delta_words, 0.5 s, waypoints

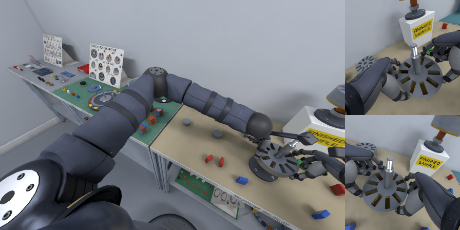R 430 423 181, -28 93 22, 64 1 77, 51, tips 9 6 123, 19 102 123, 7 43 74, -10 41 66, -22 40 59. L 354 421 245, 26 94 -21, -62 -1 -78, 54, tips 7 -4 123, 19 -101 123, 6 -44 74, -10 -40 66, -21 -39 59. Base. Camera 521, 0 69 73, 100 0 0

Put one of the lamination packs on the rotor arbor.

R left 10 up 2 away 5 tipaway 1 ccw 1 close 14t522516498i504482503m500500499r500500500l500500500 L right 6 up 3 near 11 tipnear 1 tipright 2 close 14t524480499i504518502m500500500r500500499l499499499 B500500500
